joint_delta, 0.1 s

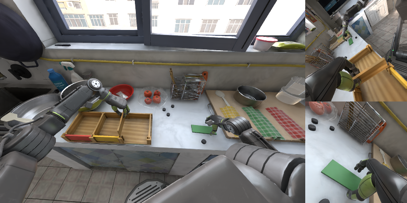R joints -49 36 43 126 35 -61 30, 249 -506 38, 0 0 -100, 85 -53 0, 66, tips 15 6 125, 24 88 126, 6 88 125, -10 40 66, -21 39 59. L joints 75 7 -75 49 109 -84 -79, 509 -32 123, -6 -3 -100, 47 88 -5, 3, tips 15 -37 124, 24 -55 126, 4 -55 125, -10 -43 56, -22 -42 51. Torso joints 421. Base. Head -25 45. Camera 95 -37 613, 64 -30 -71, -42 -91 0

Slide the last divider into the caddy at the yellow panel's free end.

R500500500500500500500501t500500500i500500500m500500500r500500500l500500500 L494511503519498510500497t503473488i496514494m501513493r500501500l500500500 B500500500
